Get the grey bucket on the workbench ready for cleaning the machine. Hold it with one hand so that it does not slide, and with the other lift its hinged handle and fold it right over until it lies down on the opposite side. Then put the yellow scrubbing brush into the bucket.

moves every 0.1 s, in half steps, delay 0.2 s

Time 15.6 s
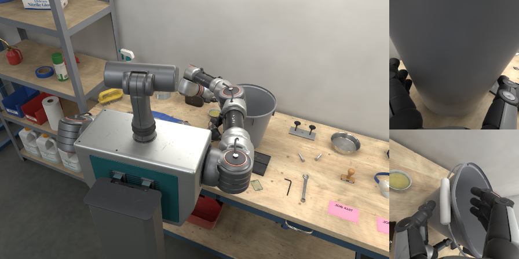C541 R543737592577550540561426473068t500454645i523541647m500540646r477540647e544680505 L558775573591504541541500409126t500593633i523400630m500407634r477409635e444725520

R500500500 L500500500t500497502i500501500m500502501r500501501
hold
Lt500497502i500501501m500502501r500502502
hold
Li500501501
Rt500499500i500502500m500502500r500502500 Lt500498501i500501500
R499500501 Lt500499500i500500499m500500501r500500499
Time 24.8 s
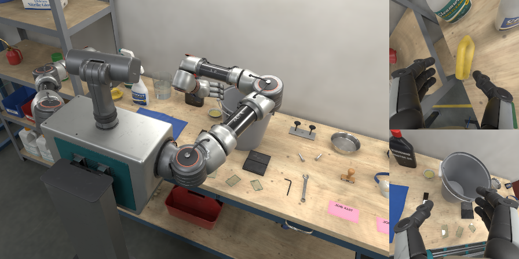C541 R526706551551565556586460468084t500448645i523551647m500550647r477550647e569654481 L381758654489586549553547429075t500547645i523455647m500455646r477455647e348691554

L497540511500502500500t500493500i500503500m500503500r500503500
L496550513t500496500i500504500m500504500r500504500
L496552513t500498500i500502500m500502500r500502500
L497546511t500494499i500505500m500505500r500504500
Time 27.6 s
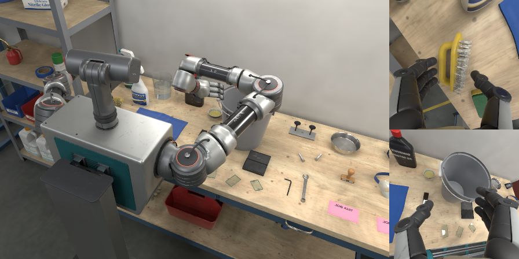C541 R526706551551565556586460468084t500448645i523551647m500550647r477550647e569654481 L383778642506598517551512415069t500544645i523457647m500457647r477457647e356701555

L501534496i500501500m500502500r500502500
L501526496t500498500i500502500
L500518497t500498500r500501500
L501512499t500493499i500504499m500504499r500504499
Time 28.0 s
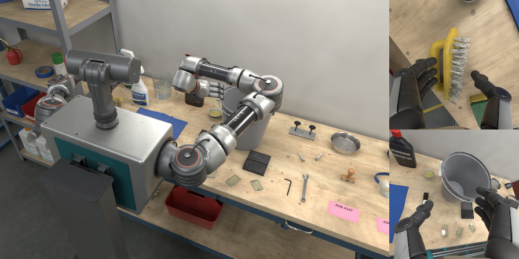C541 R526706551551565556586460468084t500448645i523551647m500550647r477550647e569654481 L384786640507599516551510415067t500543645i523458647m500458647r477458647e359705554

Lt500499500i500500499m500501500r500501500
Lt500494500i500503500m500504500r500503500
Lt500501500i500501500m500501500r500501500
Lr500501500
Lt500498500i500502500m500503500r500503500
Lt500491500i500508500m500508500r500508500
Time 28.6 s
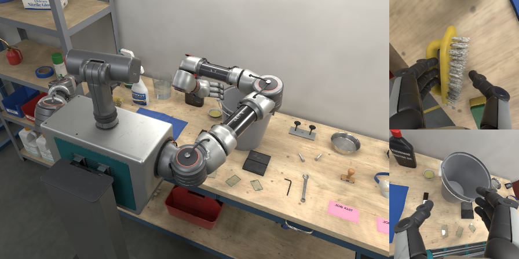C541 R526706551551565556586460468084t500448645i523551647m500550647r477550647e569654481 L384788640507598516551511415060t500539645i523461646m500462646r477461646e360706554

Lt500488500i500512500m500512500r500512500
Lt500488500i500512500m500512500r500512500
Lt500488500i500512500m500512500r500512500
Lt500499500i500501500m500501500r500501500
Lt500496498i500500499m500501499r500500499
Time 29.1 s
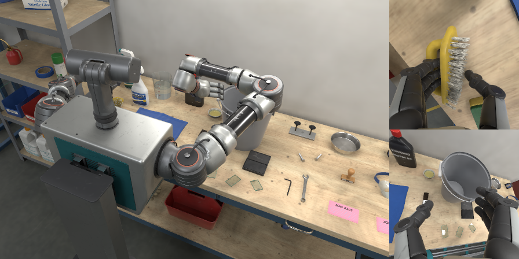C541 R526706551551565556586460468084t500448645i523551647m500550647r477550647e569654481 L384788640507598516551511415038t500529645i523472647m500473647r477473647e360706554

Lt500490497i500502499m500502499r500501499
Lt500487496i500505498m500505498r500505498
Lt500489497
Lt500488497i500508499m500508499r500508499
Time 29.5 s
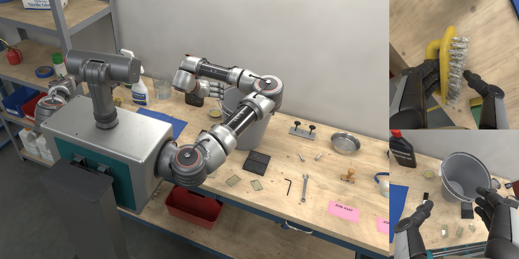C541 R526706551551565556586460468084t500448645i523551647m500550647r477550647e569654481 L384788640507598516551510415035t500527644i523473646m500474647r477474646e360706554

Li500507499m500507499r500507499
hold
hold
L500492500
L500484500
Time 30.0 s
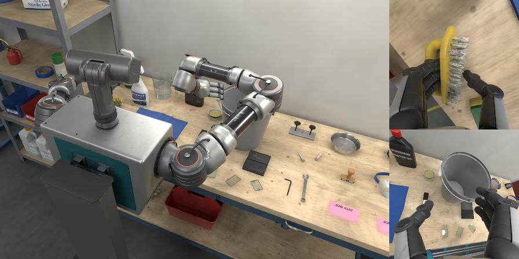C541 R526706551551565556586460468084t500448645i523551647m500550647r477550647e569654481 L384788640507598516551510415034t500526645i523474646m500475646r477475646e360706554

L500468497
L498452493
L497436486
L497422480
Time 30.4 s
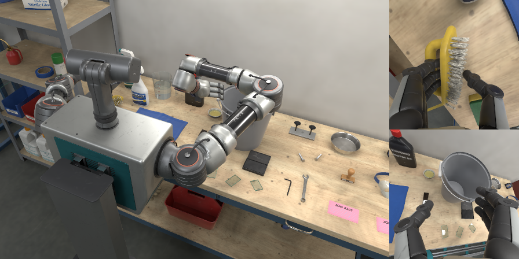C541 R526706551551565556586460469084t500448645i523551647m500550647r477550647e569654481 L384783640506598516551511415034t500526645i523474646m500475646r477475646e357704554

L496414475
L495408470
L498406468
L503406467497496500500
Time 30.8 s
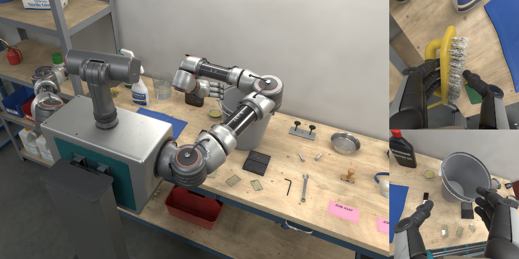C541 R526706551551565556586460469084t500448645i523551647m500550647r477550647e569654481 L383766635506598517551511415034t500526645i523474646m500475646r477475646e346696552

L515408467496490499500
L523410467497486497500
L529412467497484497500
L534412467496480499500
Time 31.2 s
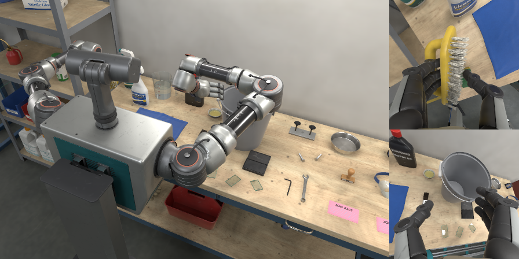C541 R526706551551565556586460468084t500448645i523551647m500550647r477550647e569654481 L385745628506598516555510417034t500526645i523474646m500475646r477475646e337688549

L542414468497476500500
L547416470497476500500
L553420476497474500500
L560424483497472500500
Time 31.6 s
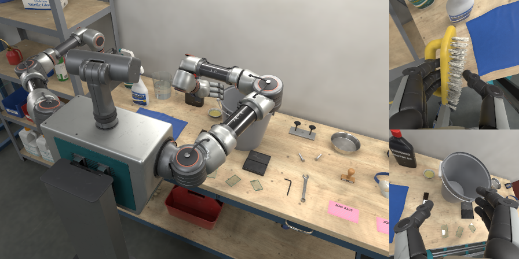C541 R526706551551565556586460468084t500448645i523551647m500550647r477550647e569654481 L392726620504599516568509427034t500526645i523474646m500475646r477475646e336682549

L568436493497470500500
L574448501499468501500
L579464509501466501500
L583480518501466501500
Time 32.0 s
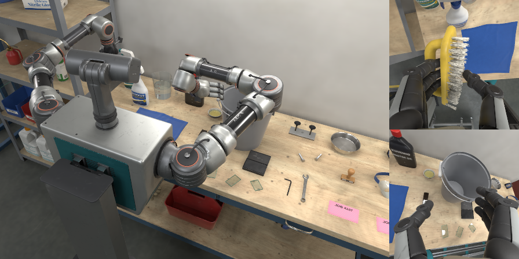C541 R526706551551565556586460468084t500448645i523551647m500550647r477550647e569654481 L406711617501599515583508444034t500526645i523474646m500475646r477475646e344676554

L574492521501470501500
L561498522503476503500
L544500517501482501500
L529500511501488501500
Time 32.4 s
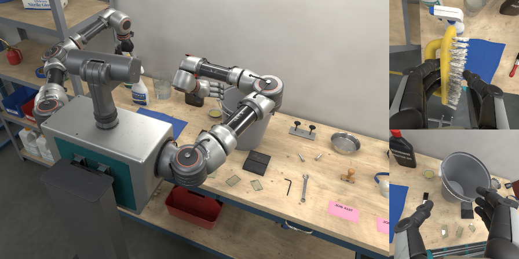C541 R526706551551565556586460468084t500448645i523551647m500550647r477550647e569654481 L423707621496599515594509466034t500526645i523474646m500475646r477475646e362672560

L511500505
hold
hold
L500500500501500499500
